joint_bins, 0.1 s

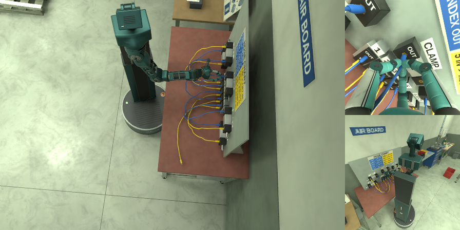R joints -72 13 95 37 -65 36, 203 567 266, 31 89 -33, 87 -13 47, 3, tips 0 -11 152, 6 3 150, -9 5 151. Torso joints 837. Base. Camera 973 -48 2122, -29 10 -95, 25 97 3

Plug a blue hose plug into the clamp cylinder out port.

128 129 127 128 128 128 0 128 128 128 128 128 128 128 128 128 128 128 128 128
